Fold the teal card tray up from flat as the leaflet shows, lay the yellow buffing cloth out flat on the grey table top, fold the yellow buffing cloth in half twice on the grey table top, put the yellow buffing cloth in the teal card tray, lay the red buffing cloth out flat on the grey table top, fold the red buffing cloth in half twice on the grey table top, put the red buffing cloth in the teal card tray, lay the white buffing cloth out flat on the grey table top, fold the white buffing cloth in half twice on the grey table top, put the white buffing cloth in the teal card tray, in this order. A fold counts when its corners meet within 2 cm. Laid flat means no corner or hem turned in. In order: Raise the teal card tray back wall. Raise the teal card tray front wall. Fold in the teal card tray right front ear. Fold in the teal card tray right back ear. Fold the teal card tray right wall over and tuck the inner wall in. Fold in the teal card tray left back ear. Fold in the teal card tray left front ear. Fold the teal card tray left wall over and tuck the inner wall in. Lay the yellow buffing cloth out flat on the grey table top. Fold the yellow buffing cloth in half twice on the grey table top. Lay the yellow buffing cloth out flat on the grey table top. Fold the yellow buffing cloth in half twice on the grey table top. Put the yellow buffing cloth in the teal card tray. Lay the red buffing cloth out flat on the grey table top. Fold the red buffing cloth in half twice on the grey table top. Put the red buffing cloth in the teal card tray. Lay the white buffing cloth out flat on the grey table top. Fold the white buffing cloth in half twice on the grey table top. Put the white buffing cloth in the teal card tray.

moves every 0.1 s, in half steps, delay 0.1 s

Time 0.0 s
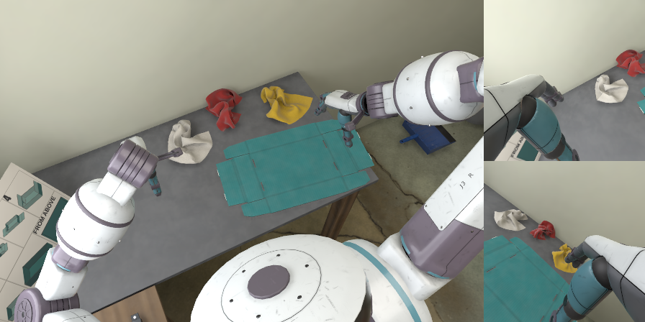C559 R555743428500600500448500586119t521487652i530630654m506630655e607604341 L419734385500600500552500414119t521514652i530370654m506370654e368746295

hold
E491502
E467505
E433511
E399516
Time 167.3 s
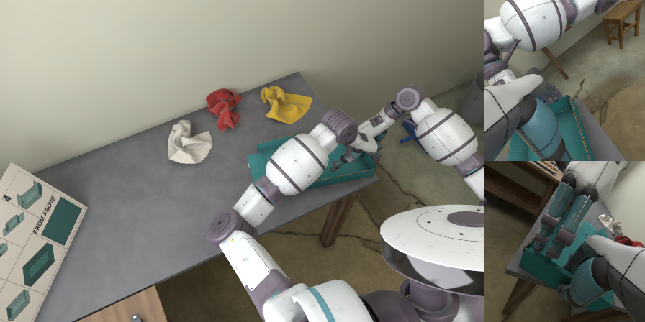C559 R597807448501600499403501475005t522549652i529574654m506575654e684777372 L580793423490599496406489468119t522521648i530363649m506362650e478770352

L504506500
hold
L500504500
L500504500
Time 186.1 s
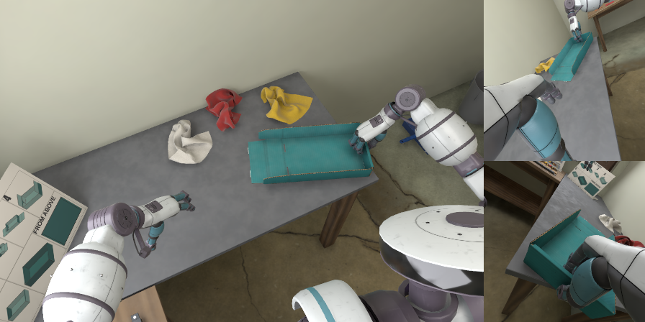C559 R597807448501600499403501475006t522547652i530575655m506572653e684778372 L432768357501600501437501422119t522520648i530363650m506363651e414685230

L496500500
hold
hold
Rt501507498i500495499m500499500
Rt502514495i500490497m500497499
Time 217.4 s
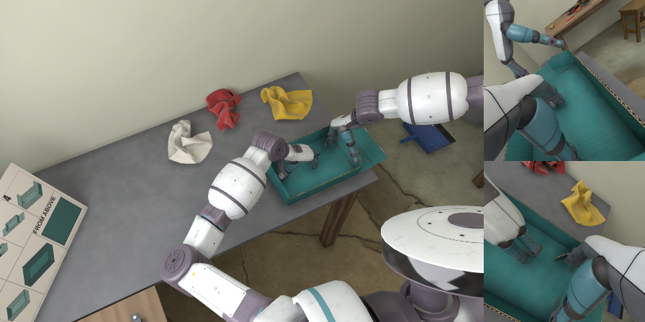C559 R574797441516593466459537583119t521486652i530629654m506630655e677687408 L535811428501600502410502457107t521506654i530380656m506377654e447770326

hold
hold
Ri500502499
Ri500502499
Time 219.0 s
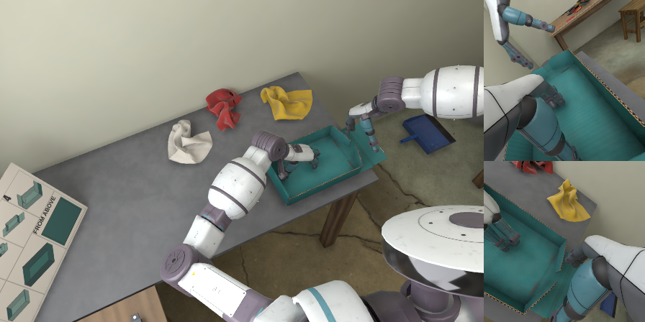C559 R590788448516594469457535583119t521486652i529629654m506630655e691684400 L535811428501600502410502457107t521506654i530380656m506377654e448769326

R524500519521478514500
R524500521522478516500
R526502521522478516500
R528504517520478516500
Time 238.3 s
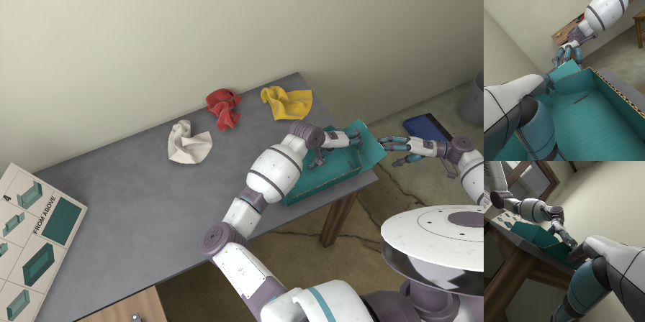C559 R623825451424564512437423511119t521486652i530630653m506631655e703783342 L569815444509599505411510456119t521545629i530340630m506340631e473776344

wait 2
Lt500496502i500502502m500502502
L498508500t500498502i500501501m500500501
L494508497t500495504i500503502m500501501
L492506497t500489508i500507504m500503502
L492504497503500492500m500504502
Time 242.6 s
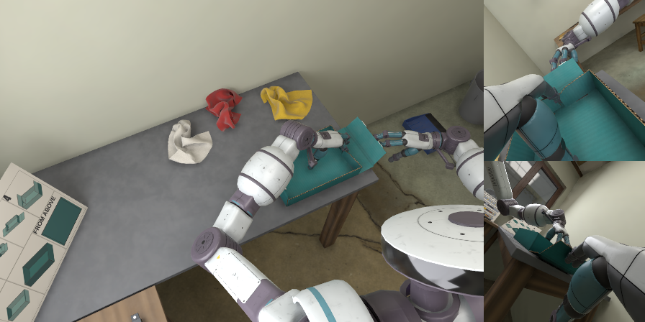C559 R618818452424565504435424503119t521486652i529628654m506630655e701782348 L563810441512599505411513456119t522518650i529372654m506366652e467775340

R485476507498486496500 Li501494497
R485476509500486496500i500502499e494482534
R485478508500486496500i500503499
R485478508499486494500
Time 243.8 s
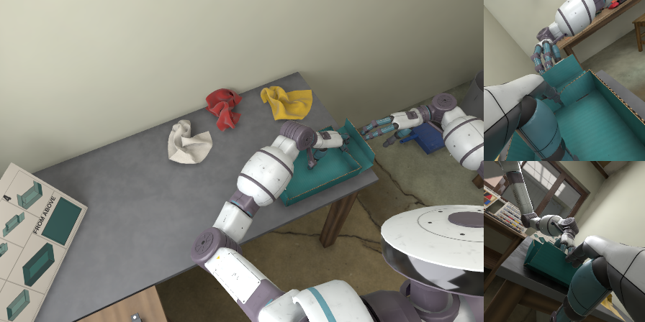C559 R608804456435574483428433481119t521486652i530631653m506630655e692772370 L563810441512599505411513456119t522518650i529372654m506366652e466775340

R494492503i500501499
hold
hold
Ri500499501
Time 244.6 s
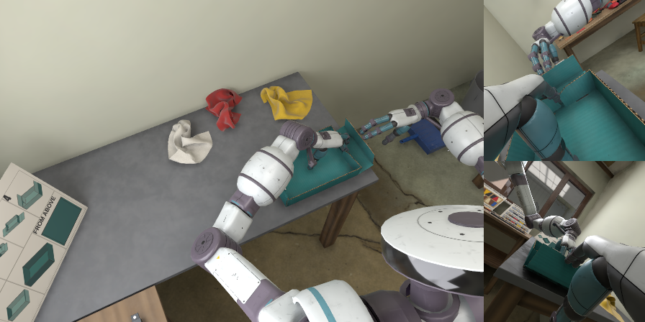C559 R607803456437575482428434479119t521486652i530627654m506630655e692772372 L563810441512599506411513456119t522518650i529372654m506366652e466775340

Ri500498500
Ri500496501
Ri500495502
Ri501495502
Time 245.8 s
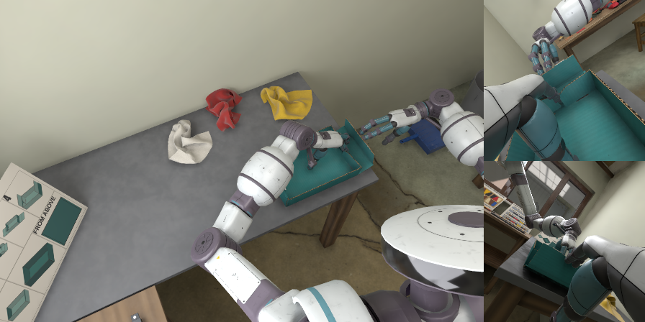C559 R607803456437575482428434479119t521486652i530628654m506630655e692772371 L563810441512599506411513456119t522518650i529372654m506366652e466775340

R502508504i500504499
R505512507498498500500
R507516507498496500500
R507518509500496500500i499501500
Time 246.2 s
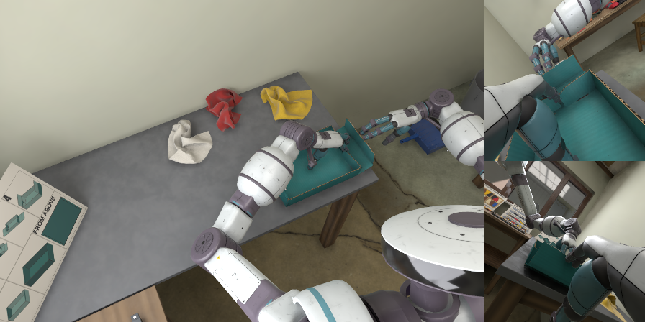C559 R608805457437575481428434479119t521486652i530631653m506630655e691772372 L563810441512599506411513456119t522518650i529372654m506366652e466775340

R507520509500498500500e491496511
R507520507500498502500i499500500
R506518505i500499500
R502520504500500502500
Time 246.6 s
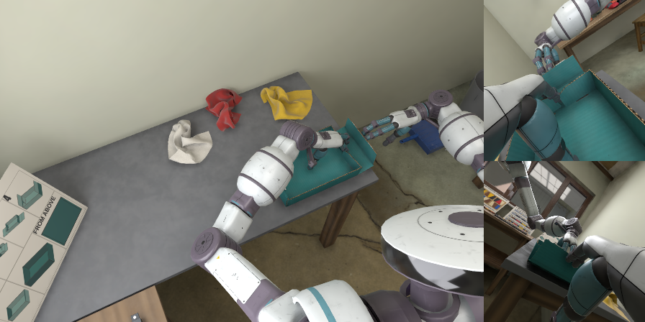C559 R610808458436574479430432478119t521486652i529632653m506630655e688772374 L563810441512599506411513456119t522518650i529372654m506366652e466775340

R502520504 L500514500
R502522502498500502500i501500500
R502520502i501498501 L498512498
R500522502500500502500
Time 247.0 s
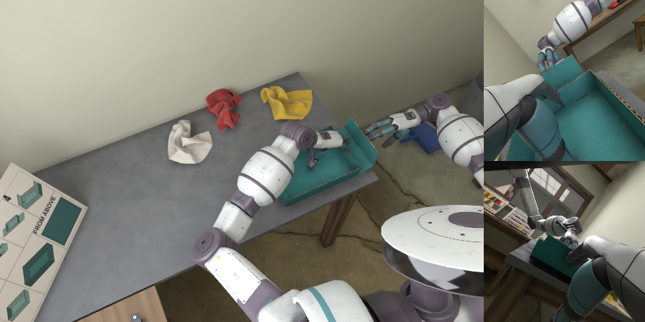C559 R611813459434572479431431478119t521486652i530629653m506630655e685773375 L563810441512599505411513456119t522518650i529371654m506366652e466775340

R496520500500500502500i501499500
R492514497i501501499
R490504497500500500500
R490496497
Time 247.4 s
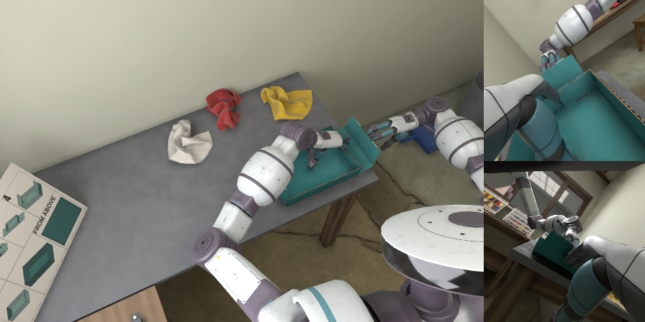C559 R610815459433571478432430479119t521486652i530627654m506630655e684774375 L563810441512599505411513456119t522518650i529371654m506366652e466775340

R488490495i500501500 L500512500
R486486495i500498501
R486486495500500498500i500497501
R486486495500500496500i500496501
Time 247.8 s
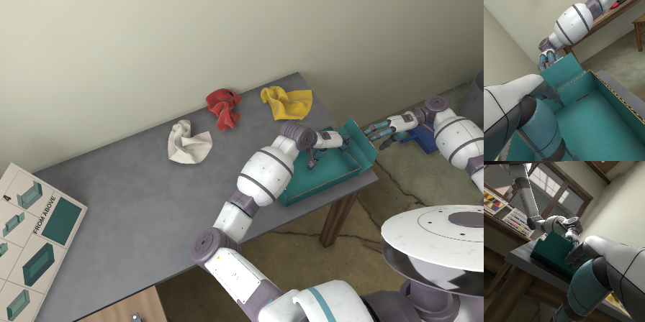C559 R608813458433571478432430478119t521486652i530624655m506630655e684775374 L563810441512599506411513456119t523519650i529371654m506366652e466775340

R486486495i500497501
R486488495500500496500i500497501
R490492497i499497501
Rm500503499
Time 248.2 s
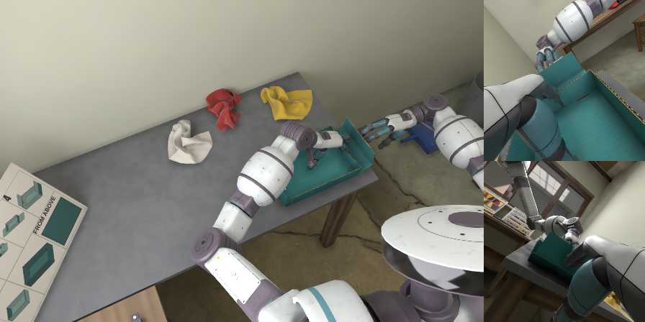C559 R606810456435573479431431478118t521486652i530620656m506628655e686774373 L563810441512599506411513456119t523519650i529371654m506366652e466775340

Ri500506499
Ri501509498m500504499
Ri501509497
Ri500508497m500501500
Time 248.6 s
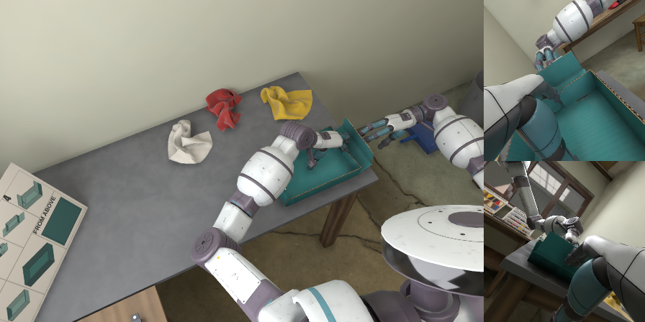C559 R606810456435573479431431478119t521486652i530625655m506631654e686774373 L563810441512599505411513456119t523519650i529371654m506366652e466775340

R498500500i500507497m500499500
R498500500502500498500i500508497m500499501
Ri501509497
Ri501509497
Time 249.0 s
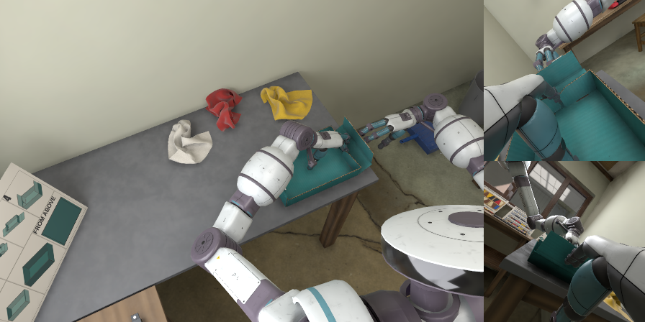C559 R605810456435573479430432478119t521486652i529626655m506631654e686774373 L563810441512599506411513456119t523519650i529371654m506366652e466775340

Ri501508497
Ri500505498
hold
Ri500503499 L498510498505500490500
L496508498508502485500
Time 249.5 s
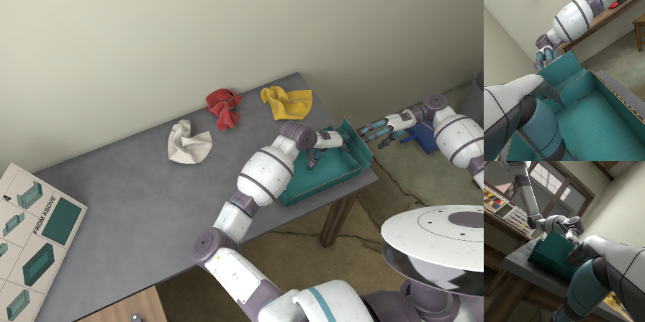C559 R605810456435573479430432478119t521486652i530632653m506630655e687774373 L563810441512599506411513456119t523519650i529371654m506366652e466775340

Ri500501499 L494506495512502479500
R498502502i500501500 L492506495515502471500
Ri501500500 L492508495517500468500
Ri500499501 L490512497518498466500t499494502i501501500m500507502
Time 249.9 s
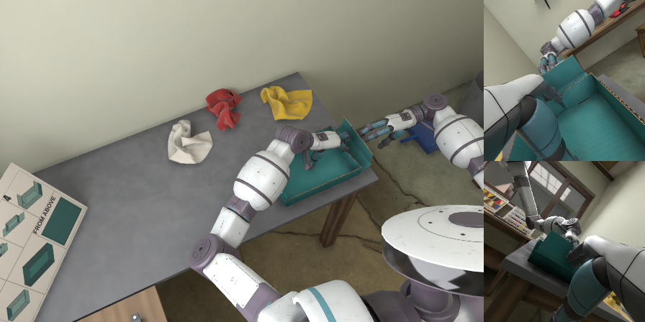C559 R606810456435573479430432478119t521486652i530633652m506630655e687774373 L563807441522597510413524457119t522520649i529372654m506366652e465778335

L490514499518496466500t499497501i501495498m500499500
Ri500499500 L490518499518496464500m500498499
Ri501499500 L490522501517490470500
L489528507512480477500i500492497m500499500
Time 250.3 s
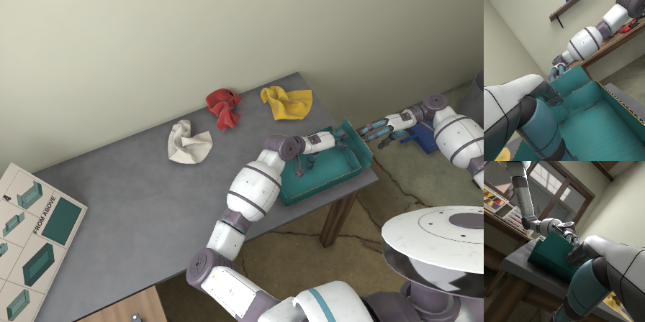C559 R605809456435573479430432478119t521486652i529630654m506630655e686774373 L561804440537591519419541458119t522521649i530372654m506367653e463783326

L491530509510474483500t499498500i500491496
R500504504500500500500i501505498 L504504500500508502500i500493497
Ri501507498 Lt499498500
Ri500508497
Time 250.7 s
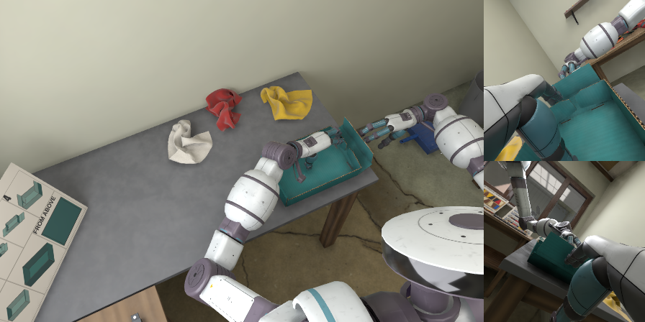C559 R605809456435573479431431478119t521486652i530625655m506630655e686774373 L558803441534591523423541451119t521517650i530368652m506366653e462785323

Ri500505498 Lt500501500
Ri499502499
Ri500503499 L500502500t501501500
hold
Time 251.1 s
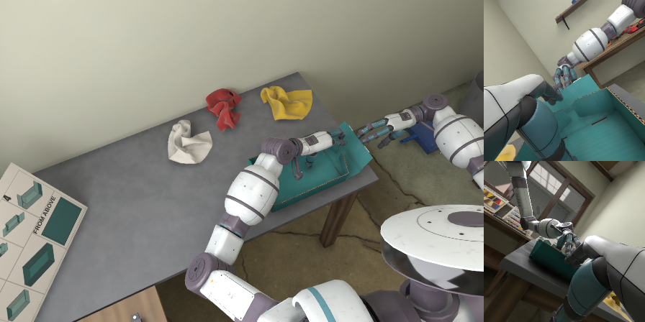C559 R605809456435573480430432478119t521486652i530627654m506630655e687774373 L560803441537590522422544456119t521518650i530368652m506366653e462785324

Ri500503499 L500504502500500498500i500499499
L502508502500502500500
L504514500498502502500t501498501i500497499m500501501
Ri500502499 L506516501498504504500
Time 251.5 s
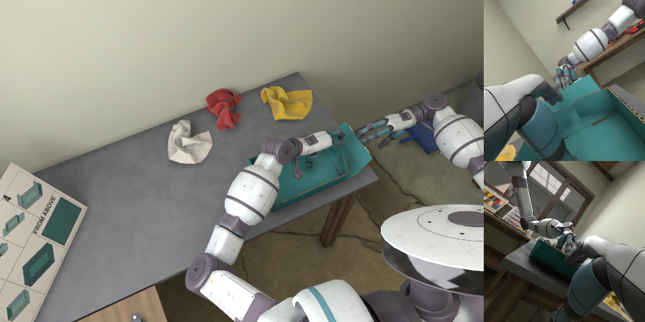C559 R605810456435573479430432478119t521486652i530629654m506630655e687774373 L560803441537590522421543456119t522518650i529371654m506366653e463784325

L506518499497506506500t501497501i500498499m500502500
L506518499497508508500t501497501m500502500
Ri500503499 L504520498497508508500i500502501m500502501
L504518498497508506500t500497501i500503501m500501500
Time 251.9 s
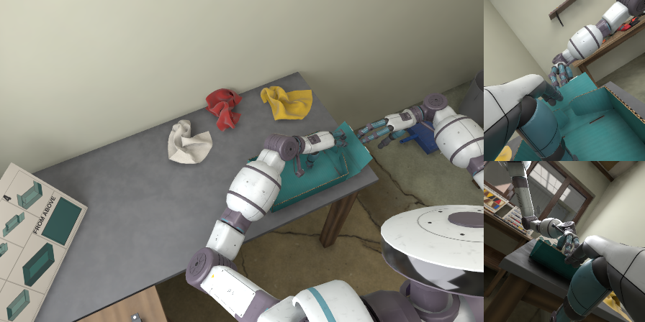C559 R605810456435573479430432478119t521486652i530626655m506630655e686774373 L561805441532593518417537458119t521517650i529368653m506368653e463782328

L502520498495508506500t499493502i500505502m500502500
L504520498495508506500t499490502i500507502m500503500
L504520498498506504500t499490503
Ri501503499 L504518498498506504500t499497502i500499500m500503501
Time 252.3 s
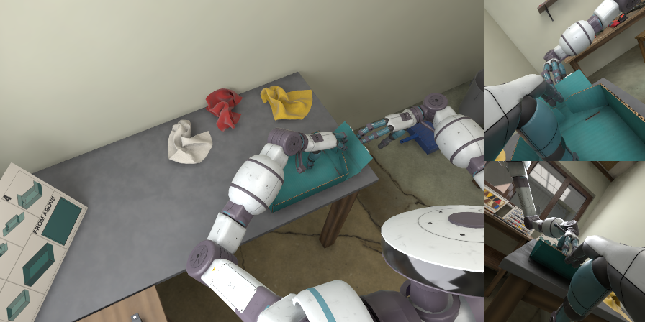C559 R605810456435573480430432478119t521486652i530628654m506630655e687774373 L561806440526596512413529461119t522513651i529373655m506370654e463779333

L504518498498508502500t499496502i500499500m500503501
Ri501504499 L500516498
Ri500503499 L492512497
Ri500501499 L488512497503502494500t499495501i500503500m500504500
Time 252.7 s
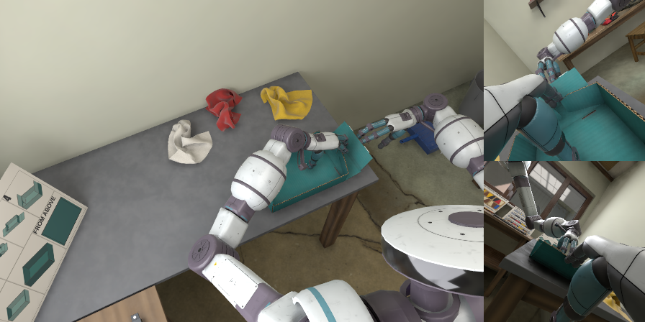C559 R606810457435573479431432478119t521486652i530629654m506630655e687774373 L562807439522597509410524464117t522511653i529374655m506374655e464777335

L488514497505502492500t499495500m500505500
L490518497i500502500m500505500
Ri499500500 L490520497503502492500t499498500i501503500m500505500
Ri500500501 L490520497503502492500t499496500m500505500
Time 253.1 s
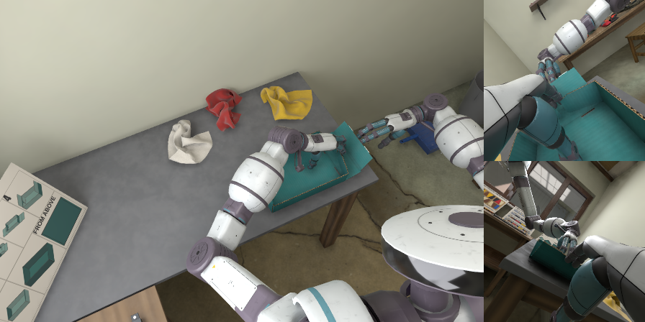C559 R605809456435573480431432478119t521486652i530630653m506630655e687774373 L560807439524597510410526465105t522504654i529377655m506378655e463778334

L488524497503500492500t499501500i500504500m500505500
L490528497503500490500t499507498i500506499m500505500
L490526497503502488500i500508500m500505500
L490526497i500503500m500505500
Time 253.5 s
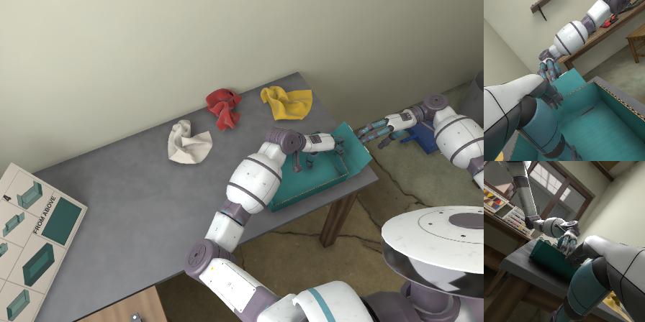C559 R605809456435573480431432478119t521486652i530630653m506630655e686774373 L558807438525596510410527465097t522501655i530384655m506385655e462778332

L488526499i500504500m500504500
L490526499t499498500i500504500m500502500
L492524499503500492500t500488501i500511500m500504500
Lt500478501i500515500m500507499
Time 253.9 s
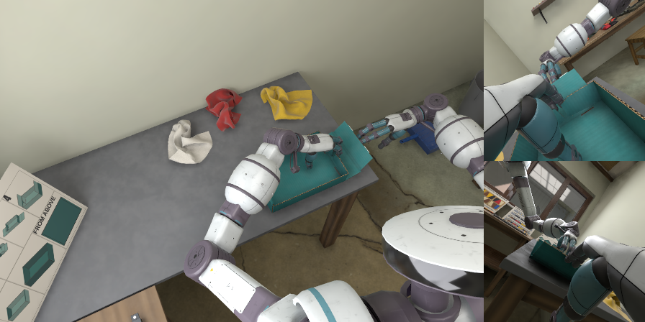C559 R606809456435573480431432478119t521486652i530630654m506630655e687774373 L557806438526596511411528465088t522499655i530390655m506389655e461778332

L498522500
Lt499480498i500510499m500507499
Ri499500500 L506518501t500488498i500502500m500503500
Lt500496498i500497500m500499500
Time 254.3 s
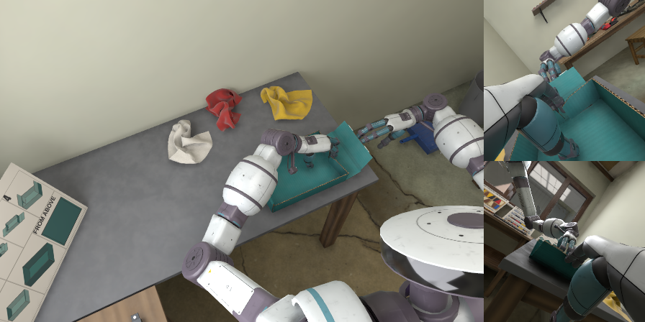C559 R605809456435573479431432478119t521486652i530630654m506630655e686774373 L556807437526596511411528465061t522483656i530405655m506397654e461779330

L502510500503500494500t500504499i500492500m500496500
L502512500t499507500i500492500m500496501
Ri501500500 L502514500t499509500i500493500m500497501
L502516500t499511500i500495500m500497500
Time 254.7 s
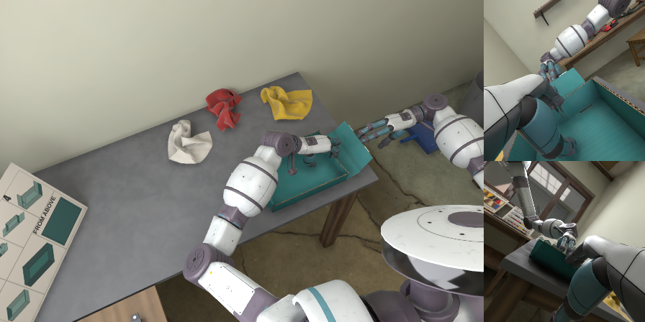C559 R605809456435573480430432478119t521486652i529629654m506630655e687774373 L557808437528595512411531466061t522478653i530399655m506395654e461780330

Lt500511500i500496500m500498500
Lt500511500
Lt500512500i500498500m500499500
Lt500512501
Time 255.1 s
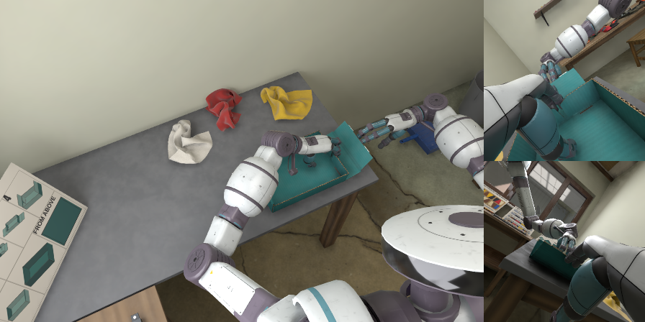C559 R606810456435573480431432478119t521486652i530629654m506630655e687774373 L557808437529595512411531466067t522480653i530393655m506392654e461780330

L500518500i500499500
L500520500
R498504502 Li500499500
R496508502 Lt500512500
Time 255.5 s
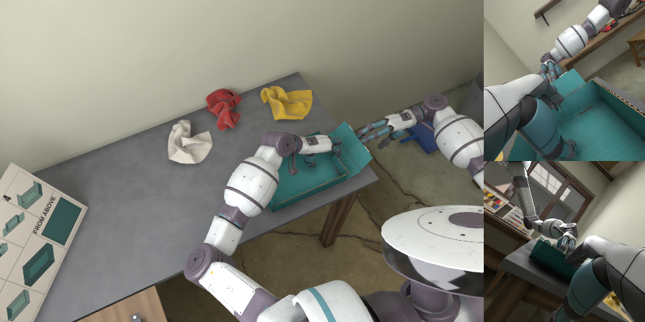C559 R605809456435573480431432478119t521486652i530629654m506630655e687774373 L557807438529595512411531466069t522481653i530392655m506391654e462780330

R494512501498498500500
R494514501
R496514504500498500500
R496514502500496500500
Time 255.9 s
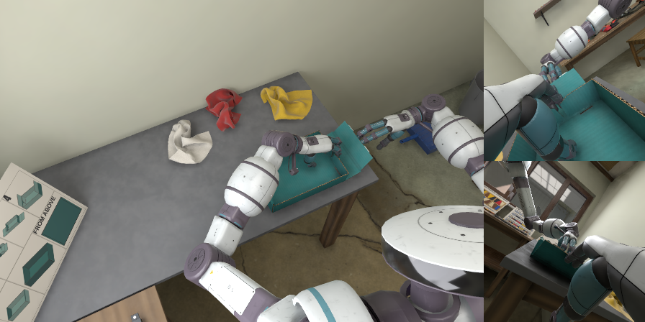C559 R605811456435573478431431477119t521486652i530629654m506630655e685775374 L557808438528595512411531466070t522481653i530391655m506391654e462780330

R494512501
R492514501
R494514501500498498500
R496512502m500500499
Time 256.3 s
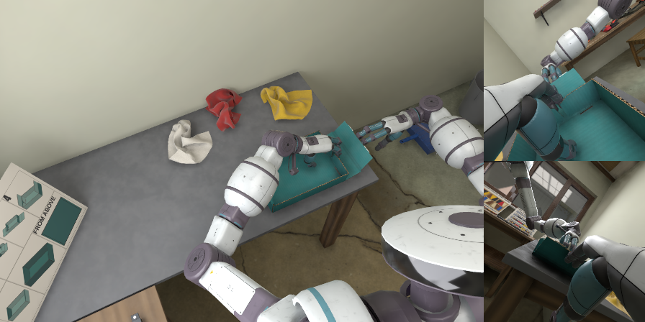C559 R604814456435573477431431476119t521486652i530629654m506630655e683776375 L557808438528595512411531466070t522481653i530391655m506391654e462780330

R496512502500498500500
R496514502500498500500
R494514503500496500500
R494512503
